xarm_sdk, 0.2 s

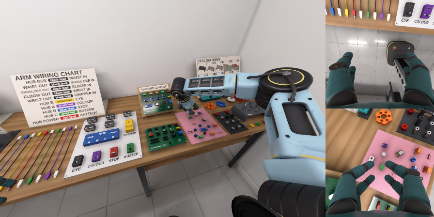R 542 -357 888, 18 -51 -84, -94 -33 0, 22, tips 19 -19 131, 19 20 131, -19 19 131, -19 -19 131. L 333 359 991, 0 0 -100, 0 -100 0, 112, tips 19 66 131, 19 -66 131, -19 -66 131, -19 66 131. Base. Camera 133 -30 1302, 72 -27 -63, -35 -94 0
right.set_servo_cartesian([541.8, -356.8, 887.5, -179.9, -32.8, -70.9])
right.set_gripper_position(171)
right.move_thumb(18.5, -19.1, 131.3)
right.move_index(18.6, 19.5, 131.0)
right.move_middle(-18.6, 18.9, 130.8)
right.move_ring(-18.6, -19.5, 130.9)
left.set_servo_cartesian([333.2, 359.2, 991.0, 179.9, 0.1, 0.0])
left.set_gripper_position(850)
left.move_thumb(18.6, 66.1, 131.0)
left.move_index(18.6, -66.1, 131.0)
left.move_middle(-18.6, -66.1, 131.0)
left.move_ring(-18.6, 66.1, 131.0)
base.move(0.0, 0.0, 0.0)

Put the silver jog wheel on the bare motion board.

right.set_servo_cartesian([553.9, -426.6, 879.8, -180.1, -30.6, -65.3])
right.set_gripper_position(170)
right.move_thumb(18.5, -19.3, 131.6)
right.move_index(18.6, 19.7, 131.6)
right.move_middle(-18.6, 18.8, 130.8)
right.move_ring(-18.6, -19.7, 130.6)
left.set_servo_cartesian([333.2, 359.3, 991.0, 180.0, 0.1, 0.0])
